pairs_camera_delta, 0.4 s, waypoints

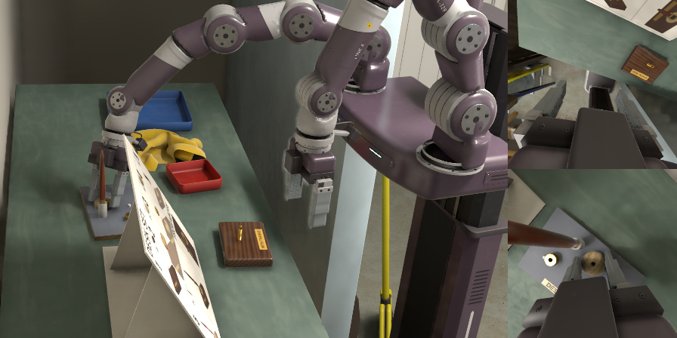R -335 67 1894, -22 97 8, -92 -24 32, 44. L 96 68 1565, -8 88 46, -37 -46 81, 94. Base. Camera 1847, 8 -88 -46

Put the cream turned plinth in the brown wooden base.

R: position x=+3 y=-15 z=-8 rotation rx=+0.0 ry=+0.0 rz=-0.1 grip=-10 | L: position x=+0 y=+0 z=+0 rotation rx=-0.1 ry=+0.0 rz=+0.0 | base forward=+0 left=+0 turn_left=+0.0
